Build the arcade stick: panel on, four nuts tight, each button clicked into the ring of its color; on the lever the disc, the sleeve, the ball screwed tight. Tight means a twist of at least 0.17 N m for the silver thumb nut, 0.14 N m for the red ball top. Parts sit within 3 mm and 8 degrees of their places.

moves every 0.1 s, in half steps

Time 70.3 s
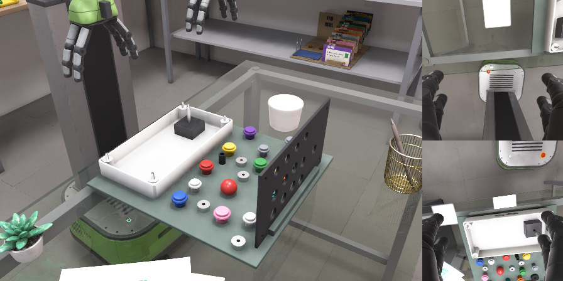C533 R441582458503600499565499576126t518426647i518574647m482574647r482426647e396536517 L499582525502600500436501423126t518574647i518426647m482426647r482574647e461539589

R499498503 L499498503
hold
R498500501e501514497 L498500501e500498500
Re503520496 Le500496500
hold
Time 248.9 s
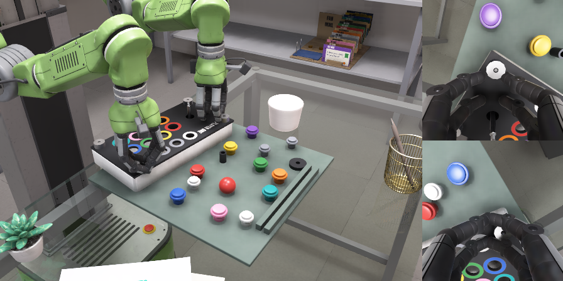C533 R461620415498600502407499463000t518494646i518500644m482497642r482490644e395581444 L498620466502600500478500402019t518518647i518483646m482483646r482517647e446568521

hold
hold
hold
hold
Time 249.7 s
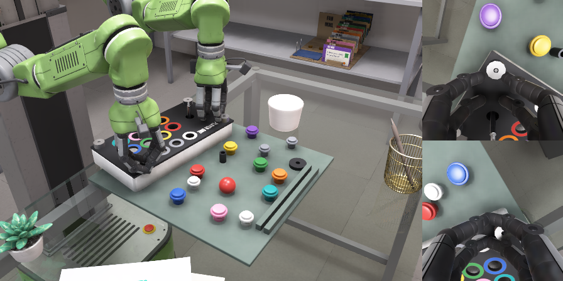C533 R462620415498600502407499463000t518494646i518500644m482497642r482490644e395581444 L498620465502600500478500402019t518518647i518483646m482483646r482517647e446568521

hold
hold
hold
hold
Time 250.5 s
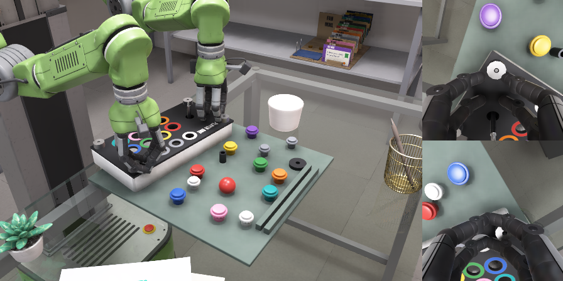C533 R462620415498600502407499463000t518494646i518500644m482497642r482490644e395581444 L498620465502600500478500402019t518518647i518483646m482483646r482517647e446568521

hold
hold
hold
hold
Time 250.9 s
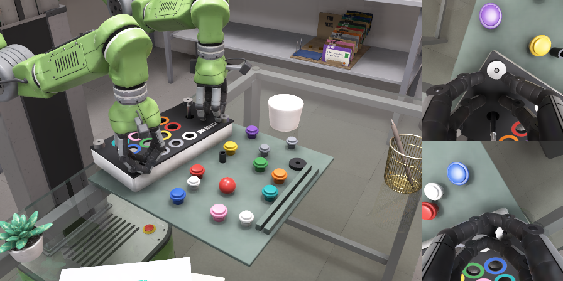C533 R462620415498600502407499463000t518494646i518500644m482497642r482490644e395581444 L498620465502600500478500402019t518518647i518483646m482483646r482517647e446568521

hold
hold
hold
hold
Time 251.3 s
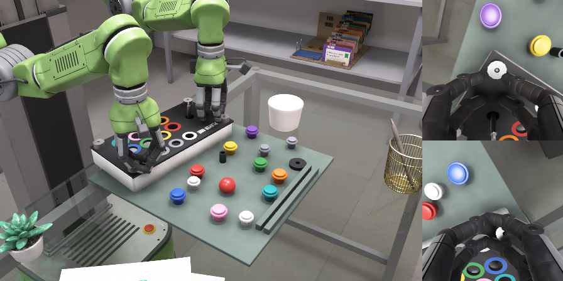C533 R461620415498600502407499463000t518494646i518500644m482497642r482490644e395581444 L498620465502600500478500402019t518518647i518483646m482483646r482517647e446568521

hold
hold
hold
hold
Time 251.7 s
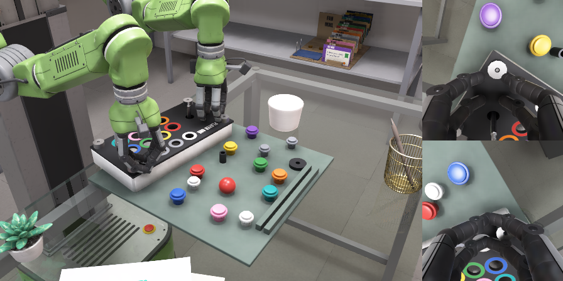C533 R462620415498600502407499463000t518494646i518500644m482497642r482490644e395581444 L498620465502600500478500402019t518518647i518483646m482483646r482517647e446568521

hold
hold
hold
hold
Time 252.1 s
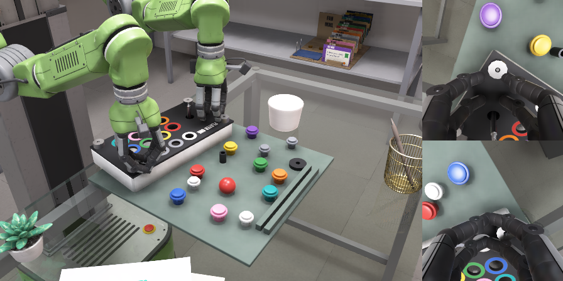C533 R462620415498600502407499463000t518494646i518500644m482497642r482490644e395581444 L498620465502600500478500402019t518518647i518483646m482483646r482518647e446568521

hold
hold
hold
hold
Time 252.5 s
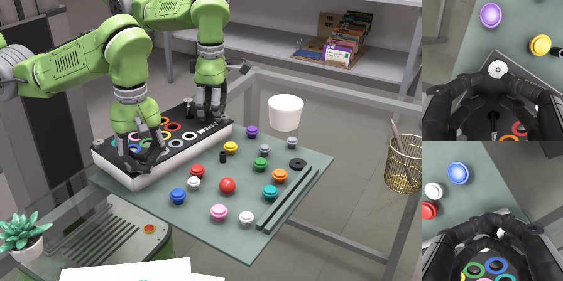C533 R462620415498600502407499463000t518494646i518500644m482497642r482490644e395581444 L498620465502600500478500402019t518518647i518483646m482483646r482518647e446568521

hold
hold
hold
hold
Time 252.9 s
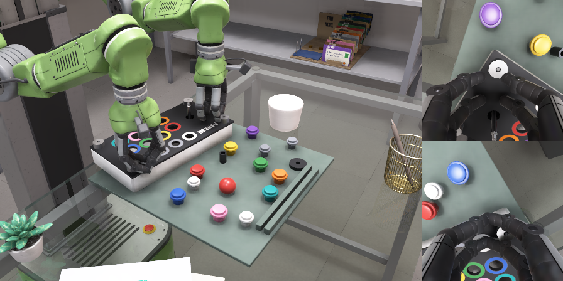C533 R461620415498600502407499463000t518494646i518500644m482497642r482490644e395581444 L498620465502600500478500402019t518518647i518483646m482483646r482518647e446568521

hold
hold
hold
hold
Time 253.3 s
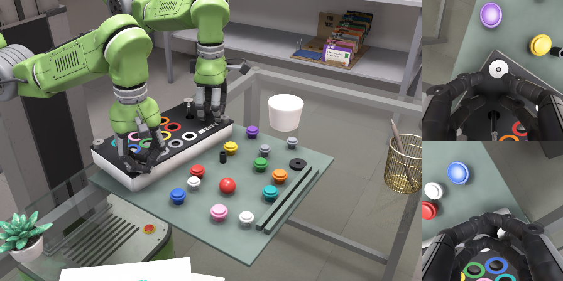C533 R462620415498600502407499463000t518494646i518500644m482497642r482489644e395581444 L498620465502600500478500402020t518518647i518483646m482483646r482517647e446568521

hold
hold
hold
hold
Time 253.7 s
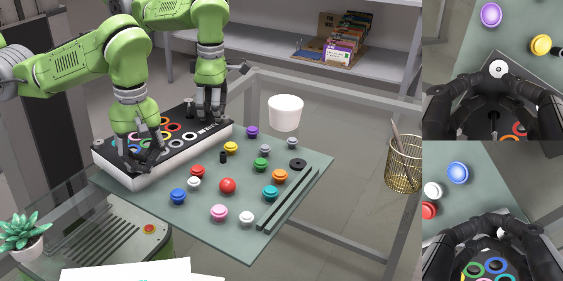C533 R461620415498600502407499463000t518494646i518500644m482497642r482490644e395581444 L498620465502600500478500402020t518518647i518483646m482483646r482517647e446568521

hold
hold
hold
R500494500 L499498503
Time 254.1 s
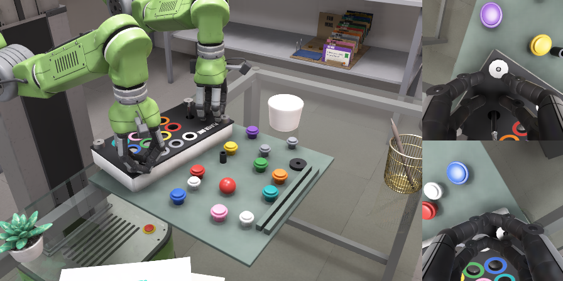C533 R461620415498600502407499463000t518494646i518500644m482497642r482490644e395581444 L498620466502600500478500402020t518518647i518483646m482483646r482517647e446568521

R500490500t500521487i500476484m500480487r500526485 L499492503
R498486501t500505496i500497497m500500499r500510496 L501486502
R497482504t500498499i500510503m500511504r500501501 L503482501i500502500m500501500r500498500e504500495
R489486508t500492500i500517505m500518505r500494502 L512486496t500495499i500504499m500504499r500495499e512502489
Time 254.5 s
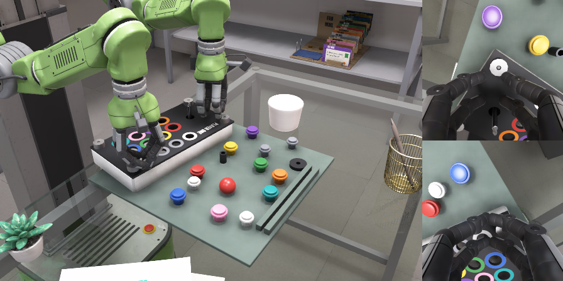C533 R461617415498600502407499463000t518490646i518503643m482504644r482490645e395580444 L499617465502600500479501402018t518518647i518483646m482483646r482517647e446568521

R477494512t500497500i500511504m500511503r500498501 L522496490t500492497i500508497m500509497r500491497
R472500515t500493500i500512502m500511501r500493501 L529498487t500492497i500509497m500510497r500490496
R470504516t500490500i500517501m500512500r500489500 L529498487t500493497i500508497m500509497r500491497
R480504513t500490500i500521502 L517496493t500493498i500506498m500506498r500494498
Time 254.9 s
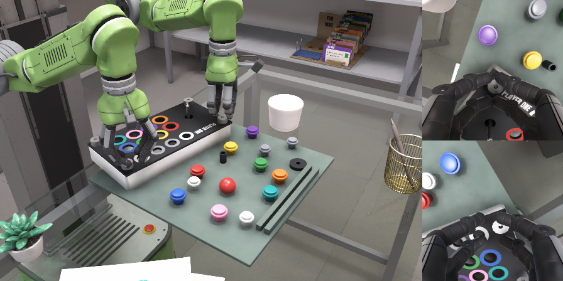C533 R456617418498600502407499463020t518480646i518517645m482519646r482481646e390579446 L505617462501600501479501402001t518510644i518493643m482493644r482507643e451567517

Ri500520502r500493500 Lt500494499i500507498m500507498r500493498
L499498503t500505503i500493504m500493503r500508503
Ri500500501 Lr500508503
Ri500494500
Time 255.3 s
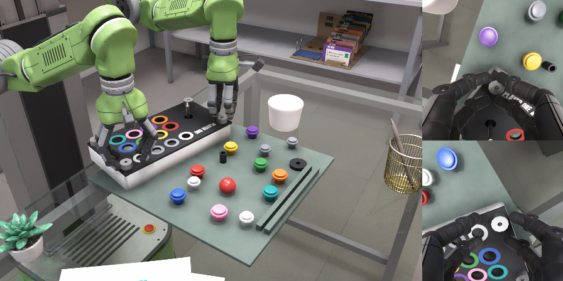C533 R455617418498600502407499463037t518476646i518529647m482523646r482477646e389579447 L505617463502600500479501402008t518513646i518488646m482488646r482512646e452567517

hold
R497498499 Le500490500
R494496497 L495498498i500499500
R492496493t500502500i500497500m500498500r500502500 L493496495
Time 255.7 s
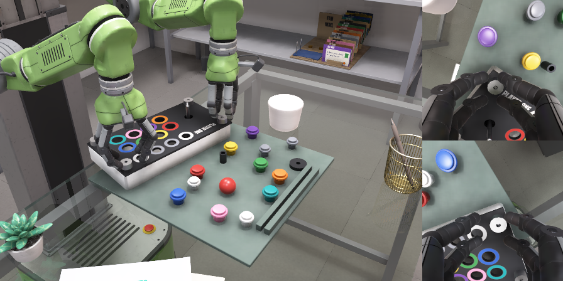C533 R455617418498600502407499463032t518477646i518524647m482523646r482477646e389579447 L505617462502600501479501402011t518514647i518486647m482486646r482514646e451566517

R491498491i500496499m500497499r500503499 L494498497
R493498490t500510497i500486496m500486496r500514496 L495498496
R495500496t500504500i500496500m500497500r500503500 L496502497
R498504501t500503501i500497501m500498502r500502502 L498506501
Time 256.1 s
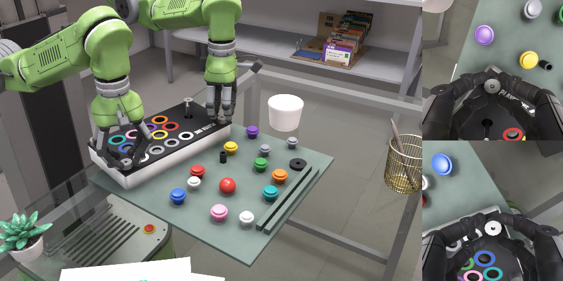C533 R454617416498600502407499463017t518483645i518516645m482516645r482484645e389579447 L504617461502600501479501402012t518514647i518486647m482486646r482514646e451566516

R498510501t500501501i500499502m500500502r500500502 L499512503
R499512498t500503501m500497501r500503501 L499514503
R500510500t500508497i500489496m500489496r500512496 L498512501
Rt500501500i500499500m500498500r500501500 L498508501
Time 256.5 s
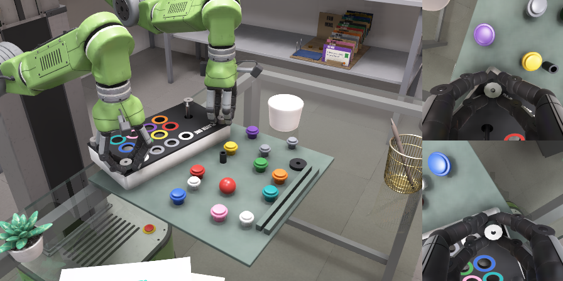C533 R454620416498600502407499463006t518488645i518511645m482511645r482490645e389581447 L504620461502600501479501402012t518514647i518486647m482486646r482514646e451567517

R499502503t500500501
hold
Rr500498501
Rt500503499i500498500m500498500r500502500 Lt500497500i500503500m500502500r500498500
Rt500504499i500496499m500496499r500504499 Lt500497499i500504499m500503499r500497499
